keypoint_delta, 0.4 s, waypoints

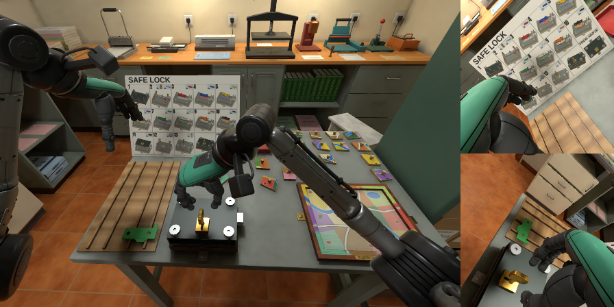R -65 355 246, 0 100 0, -100 0 9, 35, tips 15 21 125, 24 70 125, 6 71 125, -10 40 66, -21 39 59. L -238 239 360, 0 100 0, -11 0 -99, 96, tips 15 12 123, 21 -106 124, 4 -106 125, -13 -107 122, -28 -104 102. Base. Head 6 34. Camera 1306, -1 65 76, 100 1 0

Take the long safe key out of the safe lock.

R493501498494501503503500497t499503500i500498500m500498500r500500501l500500501 L500500500 B500500500
